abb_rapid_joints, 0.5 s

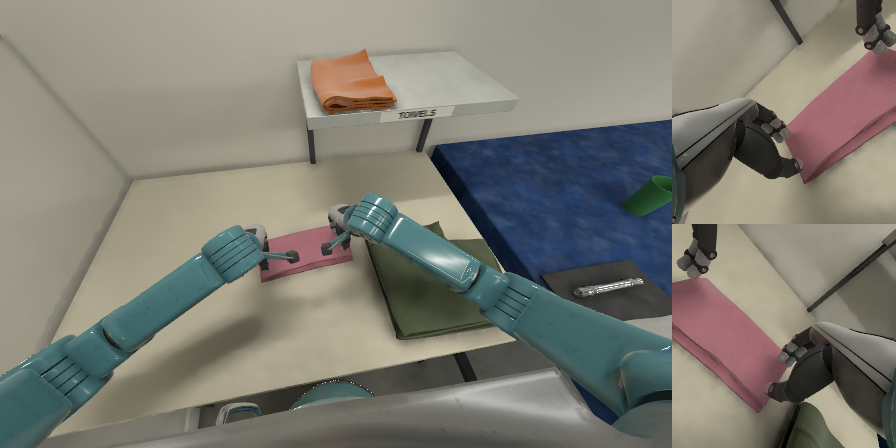R joints 37 20 -50 108 12 -82 43, 486 -70 61, 2 0 -100, 98 21 2, 39, tips 15 20 124, 21 74 125, 4 74 125. L joints 37 27 -56 117 6 -95 67, 455 121 61, 2 1 -100, -99 -16 -2, 39, tips 15 -20 124, 21 -74 125, 4 -74 125. Torso joints 321. Base. Head -8 52. Camera 138 -10 570, 61 -8 -79, -14 -99 0
T_ROB_R: MoveAbsJ [37.2,20.4,-50.2,108.3,12.1,-82.3,42.6], vmax, fine, tool0;
T_ROB_R: g_MoveTo 39.2;
T_ROB_R: Set_thumb [15.1,19.8,124.3];
T_ROB_R: Set_index [21.1,74.0,125.3];
T_ROB_R: Set_middle [3.7,74.0,125.2];
T_ROB_L: MoveAbsJ [37.3,27.4,-56.5,117.2,5.8,-95.3,67.1], vmax, fine, tool0;
T_ROB_L: g_MoveTo 39.1;
T_ROB_L: Set_thumb [14.9,-19.8,124.4];
T_ROB_L: Set_index [21.1,-73.8,125.4];
T_ROB_L: Set_middle [4.1,-74.1,125.4];
Set_torso [321.4];
Set_base [0.0,0.0,0.0];
Set_head [-7.9,52.1];

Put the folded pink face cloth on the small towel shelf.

T_ROB_R: MoveAbsJ [43.3,15.6,-49.0,94.8,15.0,-77.6,38.3], vmax, fine, tool0;
T_ROB_R: g_MoveTo 39.7;
T_ROB_R: Set_thumb [15.3,19.2,124.3];
T_ROB_R: Set_index [21.0,74.1,125.2];
T_ROB_R: Set_middle [3.7,73.4,125.2];
T_ROB_L: MoveAbsJ [41.6,25.4,-53.3,106.6,10.2,-89.1,62.4], vmax, fine, tool0;
T_ROB_L: g_MoveTo 40.0;
T_ROB_L: Set_thumb [14.6,-19.5,124.5];
T_ROB_L: Set_index [21.1,-74.6,125.3];
